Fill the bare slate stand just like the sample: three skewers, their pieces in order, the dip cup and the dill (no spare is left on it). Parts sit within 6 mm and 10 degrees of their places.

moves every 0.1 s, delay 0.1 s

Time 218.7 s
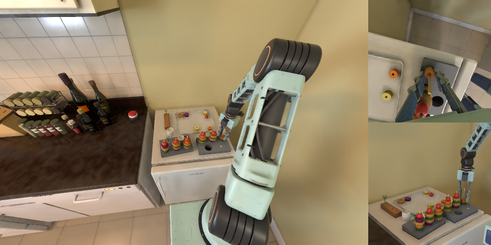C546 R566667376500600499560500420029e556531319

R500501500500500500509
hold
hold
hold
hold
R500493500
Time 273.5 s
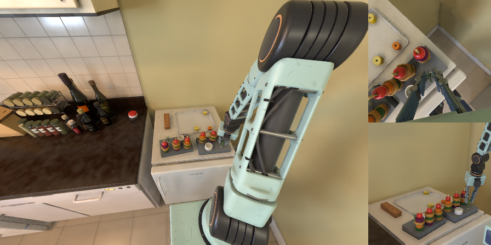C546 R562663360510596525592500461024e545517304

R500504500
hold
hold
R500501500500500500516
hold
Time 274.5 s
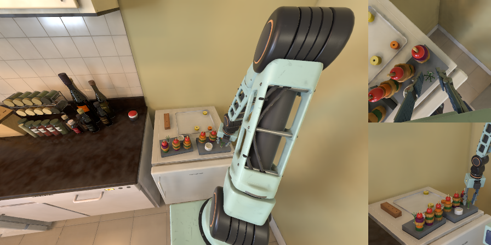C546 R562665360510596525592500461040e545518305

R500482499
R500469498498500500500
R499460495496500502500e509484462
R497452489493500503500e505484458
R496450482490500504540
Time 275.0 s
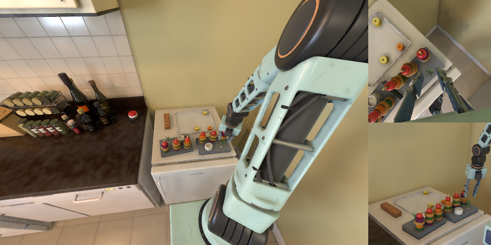C546 R561647358509598519592500461040e547511288

R492452477488500506500
R491456475488500506500
R492463476490500505500
R494472480493500503500
R496481486495500502500
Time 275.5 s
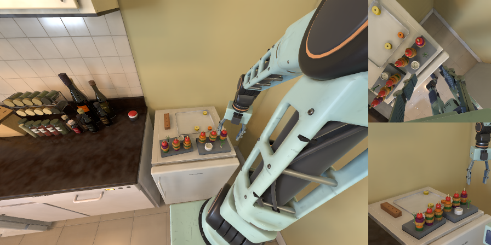C546 R558625345501600502592500461080e539506273

R498489491
R499495496
hold
hold
hold
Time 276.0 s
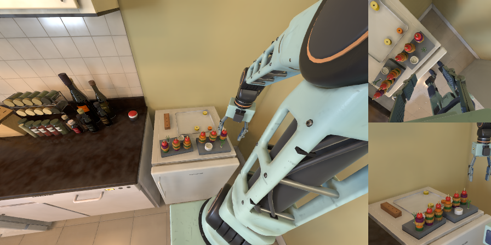C546 R557622343500600500592500461080e537506271

hold
hold
hold
hold
hold
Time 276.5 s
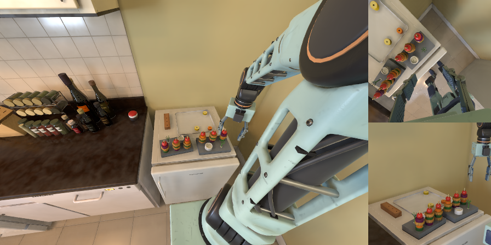C546 R557622343500600500592500461080e537506271

hold
hold
hold
hold
hold
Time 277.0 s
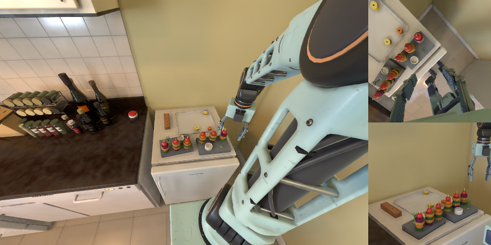C546 R557622343500600500592500461080e537506271

done
